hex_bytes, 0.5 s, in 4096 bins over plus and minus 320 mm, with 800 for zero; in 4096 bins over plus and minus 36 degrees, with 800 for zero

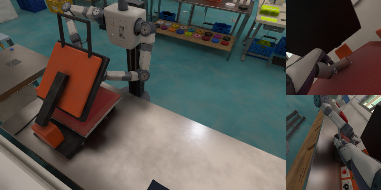R -467 820 1120, -3 97 -24, 69 -16 -70, 29, tips 55 104 75, 27 143 97, 4 153 102, -17 145 97, -40 123 85. L -392 818 726, -30 64 -70, 26 77 59, 0, tips 15 -41 124, 17 -54 126, 6 -45 64, -10 -43 56, -22 -41 51. Base. Camera 1712, 1 73 68, 100 -2 0

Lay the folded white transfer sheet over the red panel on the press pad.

800800800800800800B1E8008008008008008008008008008008008008008008007F87FB7CC800800800E3E7FB8758137EC78681180080A83180180C83480280B82D800800800
